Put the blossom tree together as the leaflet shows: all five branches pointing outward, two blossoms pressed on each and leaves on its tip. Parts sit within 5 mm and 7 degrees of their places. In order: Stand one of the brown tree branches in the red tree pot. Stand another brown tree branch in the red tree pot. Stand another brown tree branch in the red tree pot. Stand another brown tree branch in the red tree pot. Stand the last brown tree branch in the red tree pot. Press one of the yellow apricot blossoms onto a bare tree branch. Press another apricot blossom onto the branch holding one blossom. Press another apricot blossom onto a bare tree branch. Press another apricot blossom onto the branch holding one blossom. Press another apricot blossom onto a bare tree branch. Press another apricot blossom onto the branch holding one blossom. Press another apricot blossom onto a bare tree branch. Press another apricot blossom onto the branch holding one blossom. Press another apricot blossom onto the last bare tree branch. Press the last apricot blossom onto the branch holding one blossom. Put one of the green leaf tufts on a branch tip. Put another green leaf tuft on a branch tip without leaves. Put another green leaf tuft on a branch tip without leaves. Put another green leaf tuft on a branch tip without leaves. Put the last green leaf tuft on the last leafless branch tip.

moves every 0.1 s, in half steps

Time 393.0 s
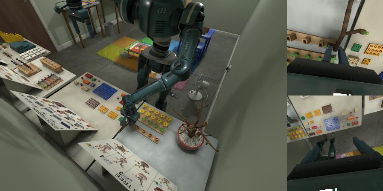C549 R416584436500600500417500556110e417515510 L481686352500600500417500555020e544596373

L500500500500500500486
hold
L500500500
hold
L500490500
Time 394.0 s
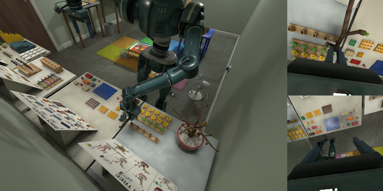C549 R416584436500600500417500556110e417515510 L483668351500600500413500550011e549588368

L567402484500458500500e584442473
L583408481502446500500
L595420478502436500500
L598428476502428498500
L602436476500424498500
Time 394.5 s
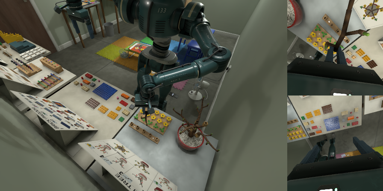C549 R416584436500600500417500556110e417515510 L506646345500600500400500496011e574575363

L602446476500422498500e595468514
L602454476500424500500e588472519
L602460476502424500500
L605468477502424500500
L608472477500424500500
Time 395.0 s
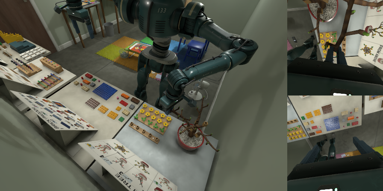C549 R416584436500600500417500556110e417515510 L533635339500600500426500432011e598569369

L612476475500424500500
L618480472500426498500
L622486472500432498500
L624492470500440500500
L614500473500452500500
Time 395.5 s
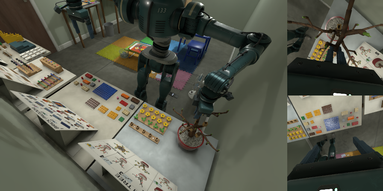C549 R416584436500600500417500556110e417515510 L564631330499600500480500402011e618568380

L595506478500468500500
L563510485500482498500
L531514491500490498500
L512512495
hold
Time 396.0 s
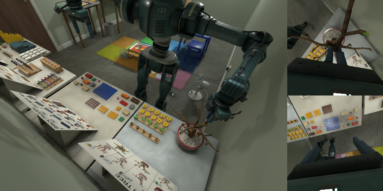C549 R416584436500600500417500556110e417515510 L576634327500600500493500400011e623569385

L500502500
hold
hold
L500502500
L500508502500502500500
L500512502
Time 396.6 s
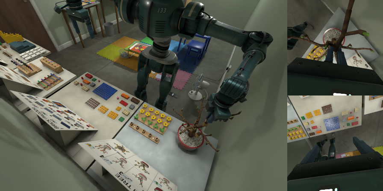C549 R416584436500600500417500556110e417515510 L576635327500600500492500400011e623569385

L500512500
L498516500
L498522500
L500524500
L500522500
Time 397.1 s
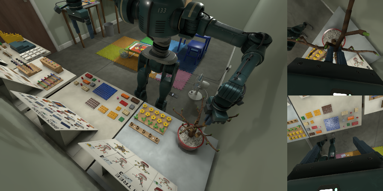C549 R416584436500600500417500556110e417515510 L576640327500600500492500400011e623569384

L500516500
L500508500
hold
hold
L500502498
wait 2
